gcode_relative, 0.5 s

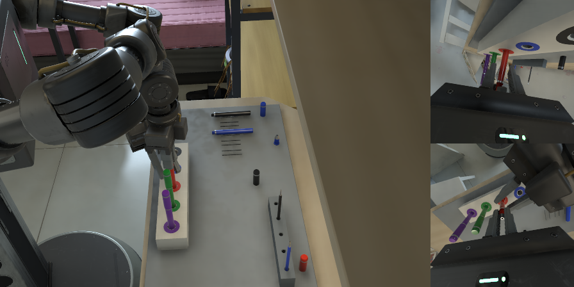R 419 -250 1036, 0 0 -100, 38 93 0, 11. L 415 -239 994, 20 -85 -49, 97 23 0, 26. Base. Camera 382 -942 1742, 14 70 -70, 97 -24 -4

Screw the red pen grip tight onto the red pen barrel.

T1 G91 G1 X-0.1 Y0.0 Z0.0 A0.0 B-0.3 C-43.3 S0.0
T2 G91 G1 X0.8 Y0.2 Z-0.2 A0.0 B0.0 C0.0 S0.3
